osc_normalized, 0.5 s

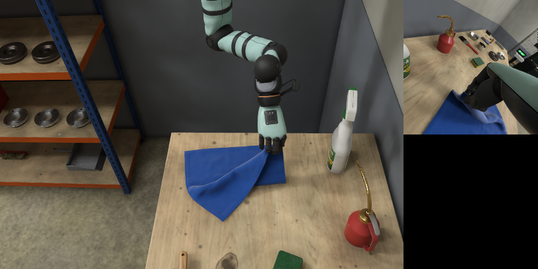R 363 183 130, 2 0 -100, 99 15 2, 0, tips 15 37 124, 21 52 126, 5 51 127, -11 47 121, -28 49 109. Base. Camera 1078 114 1004, -65 -13 -75, -9 99 -10

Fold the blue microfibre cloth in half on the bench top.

[-0.391, 0.006, -0.409, 0.000, 0.000, 0.000, 1.00, 0.000, 0.000, 0.000, 0.000, 0.000, 0.000, 0.000, 0.000, 0.000, 0.000, 0.000, 0.000, 0.000, 0.000, 0.000, 0.000, 0.000, 0.000]
